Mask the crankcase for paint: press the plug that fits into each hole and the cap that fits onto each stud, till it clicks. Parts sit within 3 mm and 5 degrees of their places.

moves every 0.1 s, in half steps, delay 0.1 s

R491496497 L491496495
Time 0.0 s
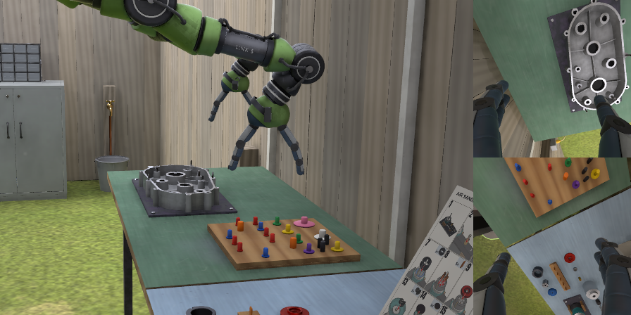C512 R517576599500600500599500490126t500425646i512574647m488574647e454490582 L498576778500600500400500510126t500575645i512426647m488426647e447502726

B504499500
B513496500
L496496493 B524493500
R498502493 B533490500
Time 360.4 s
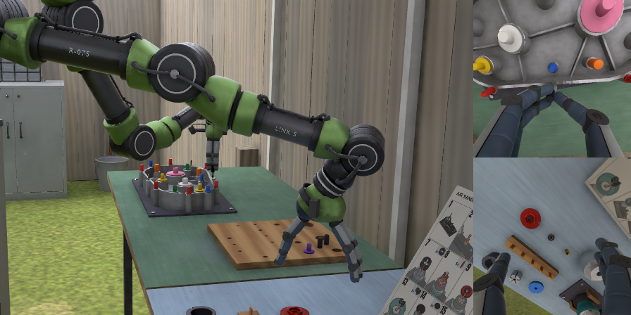C512 R539609536500600499590500457126t500425646i512574647m488574647e475522541 L482616778498600492505508600001t500510645i512492647m488492647e427583703

L497504497
hold
hold
hold
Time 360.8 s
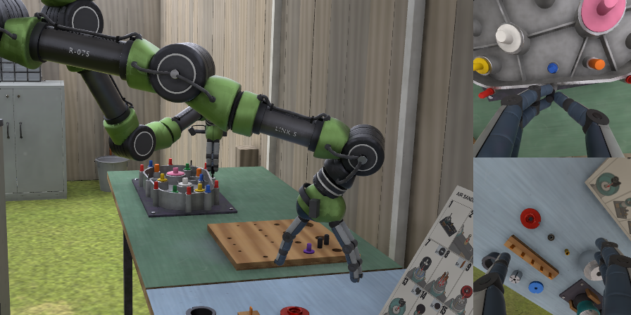C512 R539609536500600499590500457126t500425646i512574647m488574647e475522541 L482617778498600492505508600001t500510645i512492647m488492647e427584703

L499498499
hold
hold
L499500499m500502499
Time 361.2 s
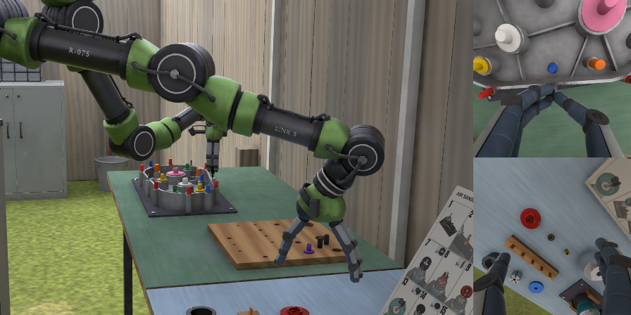C512 R539609536500600499590500457126t500425646i512574647m488574647e475522541 L482617778498600492505508600001t500510645i512492647m488492647e427583703

L500504500
L499506501
L497506500
L497508500
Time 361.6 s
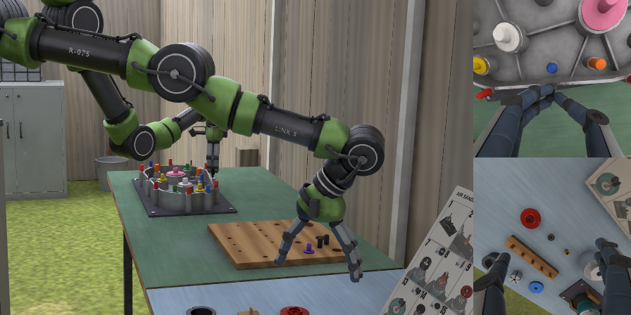C512 R539609536500600499590500457126t500425646i512574647m488574647e475522541 L482618779498600492505508600001t500510645i512493647m488493646e427583703

L497508500
L497508500
L497508500
L499508499t500496499i500504499m500503499
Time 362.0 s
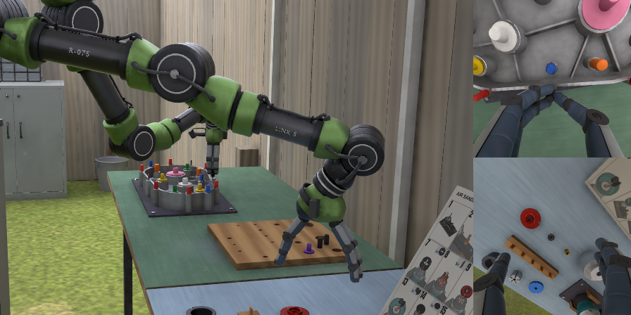C512 R539609536500600499590500457126t500425646i512574647m488574647e475522541 L482620779498600492505508600001t500510645i512492647m488493646e427584703

L499508499
L499508499
L499508499
L499510499i500505498m500503499
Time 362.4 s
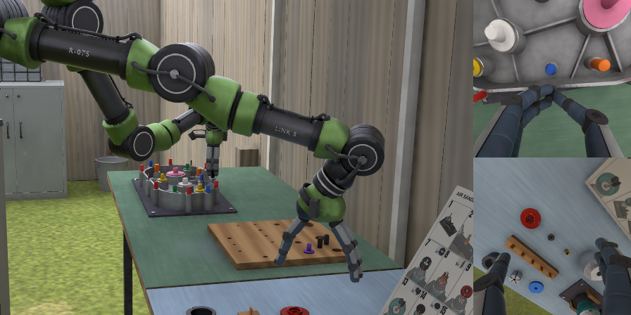C512 R539609536500600499590500457126t500425646i512574647m488574647e475522541 L482621779498600492505508600000t500509645i512492647m488493646e426584702

L499512499t500496499
Li500506497
Lt500496498i500505498m500503499
hold
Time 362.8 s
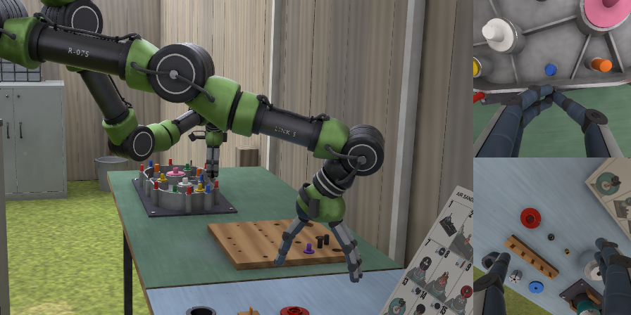C512 R539609536500600499590500457126t500425646i512574647m488574647e475522541 L482622779498600492505508600000t500509645i512492646m488494646e426584702

Lt500496498
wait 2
L499502499
L499498499
L499494499
L499492499
L499492499
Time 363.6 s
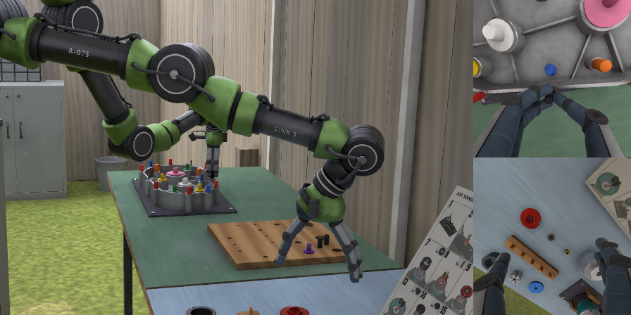C512 R539609536500600499590500457126t500425646i512574647m488574647e475522541 L482622779498600492505508600000t500509644i512492647m488494646e426584702

Lt500497499
Li500504498m500502499
Li500505498
Lt500496499m500503499
Li500506498
Lt500495498
hold
L499494499
hold
hold
L500492497
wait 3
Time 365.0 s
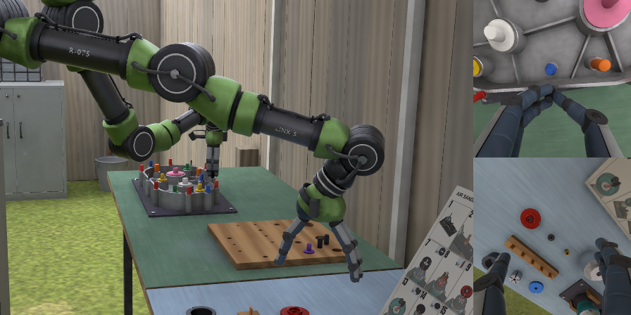C512 R539609536500600499590500457126t500425646i512574647m488574647e475522541 L482621779498600492505508600000t500509645i512492647m488494646e426584702

hold
Lt500498499i500503499m500501499
Lt500499500i500500499m500499500
Lt500502500i500498500m500498500
Lt500503500i500497500m500497500
Lt500504500i500496500m500496500
Lt500506500i500493499m500491500
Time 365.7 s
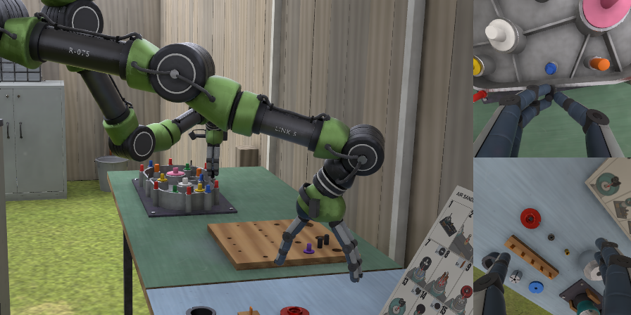C512 R539609536500600499590500457126t500425646i512574647m488574647e475522541 L482621779498600492505508600004t500511645i512489648m488492646e426584702

hold
Li500495499
Li500499499
Li500501500
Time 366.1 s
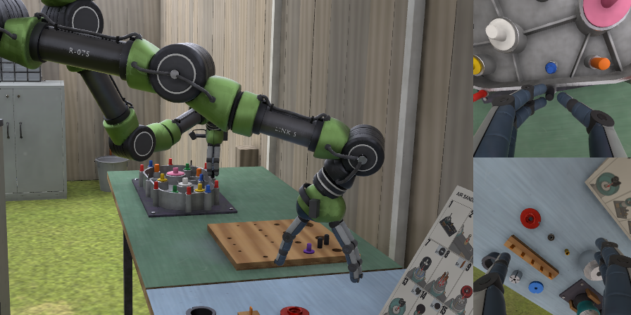C512 R539609536500600499590500457126t500425646i512574647m488574647e475522541 L482621779498600492505508600016t500517645i512483646m488484646e427584702

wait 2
L497492497
L497486497
L497476500
L497468500
L499460499
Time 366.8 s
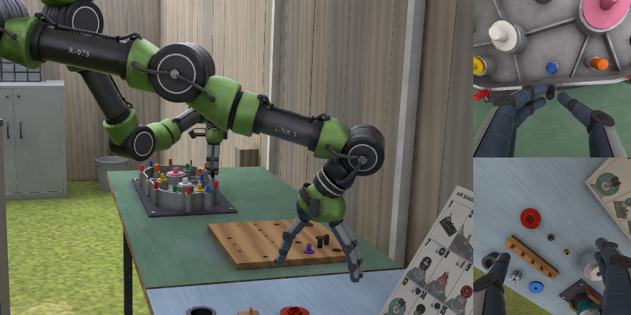C512 R539609536500600499590500457126t500425646i512574647m488574647e475522541 L482619779498600492505508600016t500517645i512484647m488484646e427584703

L501456490500502500500
L512462473500506500500
L523474453500512500500
L533486432500518500500
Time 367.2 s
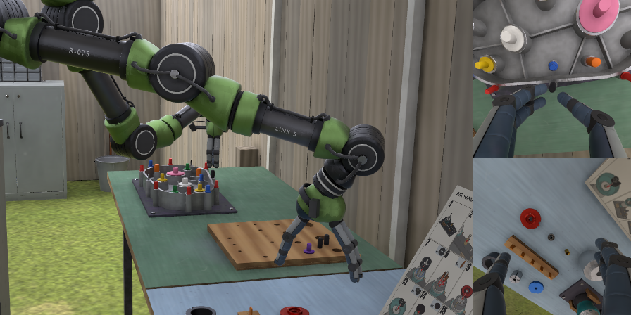C512 R539609536500600499590500457126t500425646i512574647m488574647e475522541 L483613778498600492506508600016t500517645i512484647m488484646e428583703

L541492418500522500500
L549496404499526501500
L555494392500528500500
L557496384500532500500
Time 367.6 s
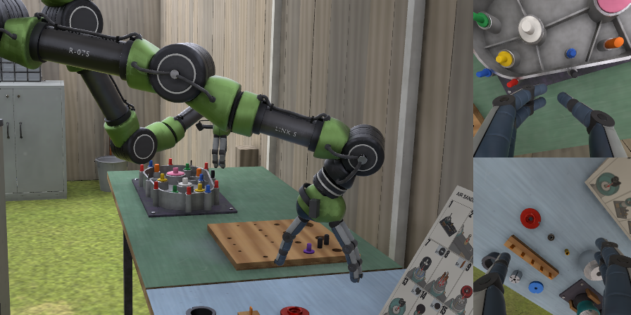C512 R539609536500600499590500457126t500425646i512574647m488574647e475522541 L489611766497600493517508598016t500517645i512484647m488484646e428585697

L560496378500532500500t500502500i500498500m500498500
L561498376497534500500
L561498376497534500500
L564496376499534499500
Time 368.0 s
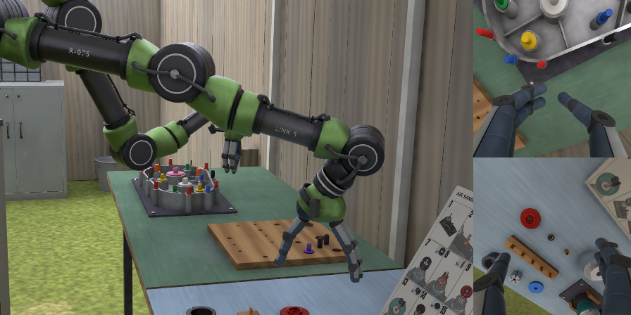C512 R539609536500600499590500457126t500425646i512574647m488574647e475522542 L499611747496600494534508594018t500518645i512483647m488483646e429587689

L565496375499534499500
L564496373499532499500
L563498372499532499500
L563498372499534499500
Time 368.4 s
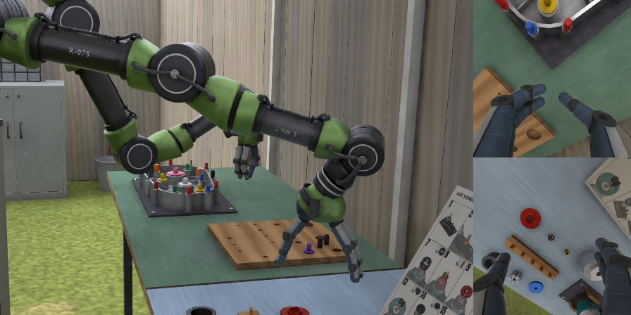C512 R539609536500600499590500457126t500425646i512574647m488574647e475522542 L510611727494600494551508585020t500519645i512482647m488482646e431588682

L565498375500534500500
L567498376500534500500
L566498378499532499500
L566500378499534499500
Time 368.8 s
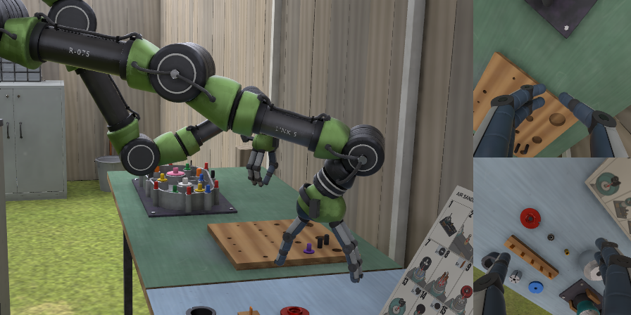C512 R539609536500600499590500457126t500425646i512574647m488574647e475522541 L521611706493600495567508574020t500519645i512482647m488482646e435587676

L567500376499534499500
L566504378499534499500
L564504379499532499500
L563504381499532499500
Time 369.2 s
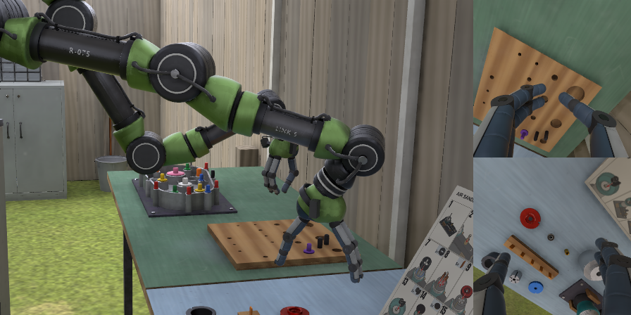C512 R539609536500600499590500457126t500425646i512574647m488574647e475522541 L532611686493600496579508560020t500519645i512482647m488482646e442584670

L563500378499532499500
L563502381499532499500
L560504384499530499500
L555506395499528499500
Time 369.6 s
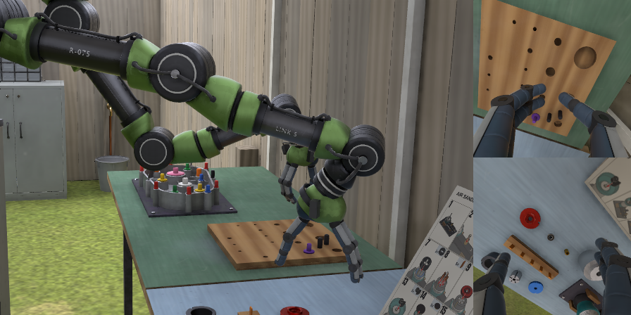C512 R539609536500600499590500457126t500425646i512574647m488574647e475522541 L543612667492600497589508545020t500519645i512482647m488482646e449580664

L545510405499526499500
L536514421499522499500
L528520435499518499500
L521526451499514499500
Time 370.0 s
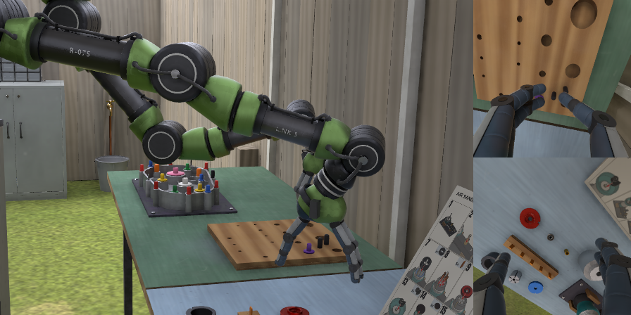C512 R539609536500600499590500457126t500425646i512574647m488574647e475522541 L552614651491600498595509531020t500519645i512482647m488482646e455575658

L514530464
L508534477500506500500
L502532489
L500528497
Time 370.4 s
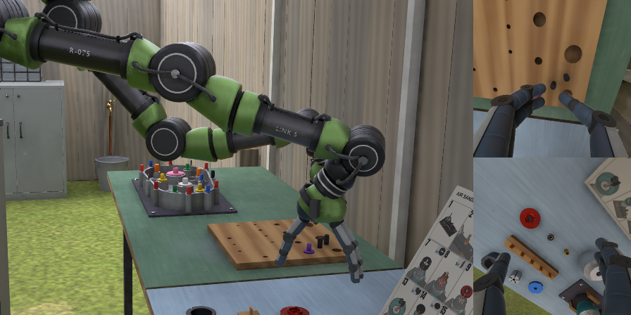C512 R539609536500600500590500457126t500425646i512574647m488574647e475522541 L555619643491600499597509525020t500519645i512482647m488482646e458572655

L499522499
L499516499
L499512499
L497510500
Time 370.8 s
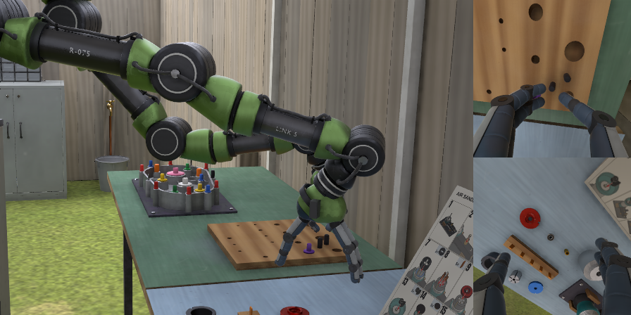C512 R539609536500600500590500457126t500425646i512574647m488574647e475522541 L555623643491600499597509524020t500519645i512482647m488482646e458572655

L499506501
hold
L499500501
hold
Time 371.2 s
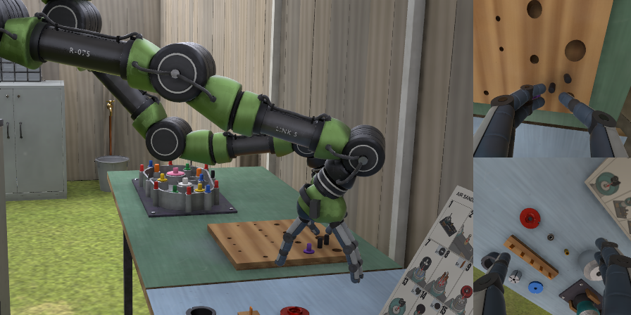C512 R539609536500600500590500457126t500425646i512574647m488574647e475522541 L555625643491600499597509524020t500519645i512482647m488482646e458572655

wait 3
L497498503
hold
hold
L497502503
L499504501
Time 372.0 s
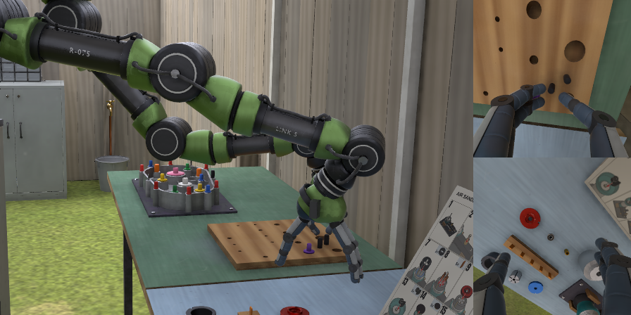C512 R539609536500600500590500457126t500425646i512574647m488574647e475522541 L555625643491600499597509524020t500519645i512482647m488482646e458572655

L497508500
L497512500
L497514500
L497518500
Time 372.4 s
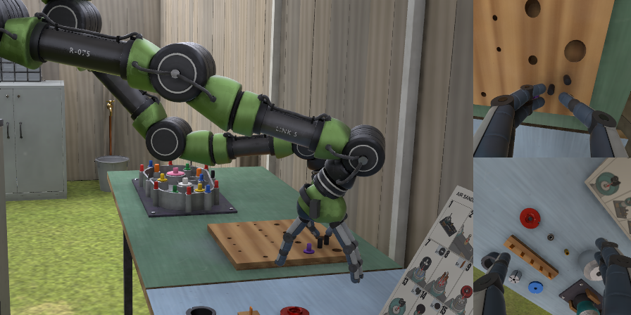C512 R539609536500600500590500457126t500425646i512574647m488574647e475522541 L555626643491600499597509524020t500519645i512482647m488482646e458572655

L497518500
L496518502
L496516502
L496512502
